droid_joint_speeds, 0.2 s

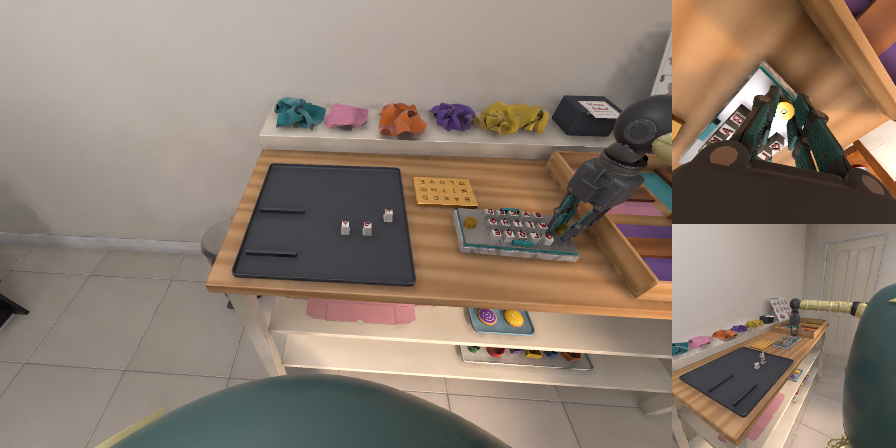R joints 97 56 89 109 96 93 99, 704 -267 892, 0 0 -100, -71 -70 0, 21. Torso joints 505. Camera 124 29 1353, 63 26 -73, 37 -93 0

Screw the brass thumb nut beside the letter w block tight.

[0.00, 0.00, 0.00, 0.00, 0.00, 0.00, 0.00, 0.72, 0.000]
